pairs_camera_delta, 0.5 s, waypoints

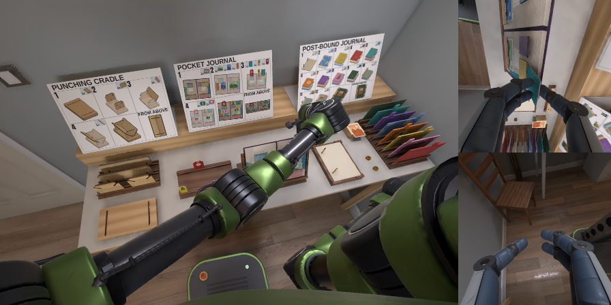R 587 318 632, 13 96 23, -99 15 -5, 21, tips 0 -20 145, 12 18 147, -12 18 146. L 275 -67 795, 6 42 91, -24 -87 42, 5, tips 0 12 146, 12 -10 147, -12 -10 146. Base. Camera 1703, 0 -53 -85

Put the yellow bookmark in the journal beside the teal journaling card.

R: position x=+0 y=+0 z=+0 thumb thumb_x=+0 thumb_y=+0 thumb_z=+0 index index_x=+0 index_y=+0 index_z=+0 middle middle_x=+0 middle_y=+0 middle_z=+0 | L: position x=-1 y=-7 z=-4 grip=+1 thumb thumb_x=+0 thumb_y=+0 thumb_z=+0 index index_x=+0 index_y=-1 index_z=+0 middle middle_x=+0 middle_y=+0 middle_z=+0 | base forward=+0 left=+0 turn_left=+0.0
